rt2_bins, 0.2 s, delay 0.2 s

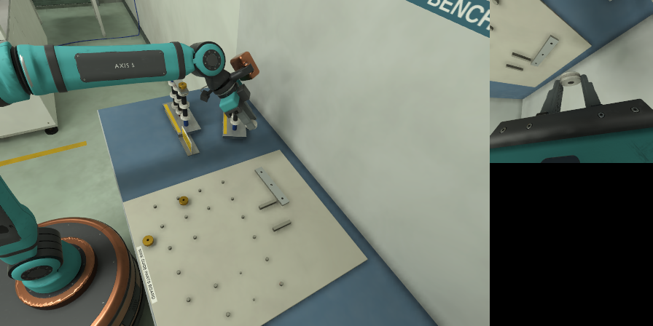R 756 -231 187, 42 -46 -78, 73 68 -1, 32. Base. Camera 304 -654 701, 48 45 -75, 76 -64 10

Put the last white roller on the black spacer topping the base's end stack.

0 142 160 139 127 128 136 203 128 128 128
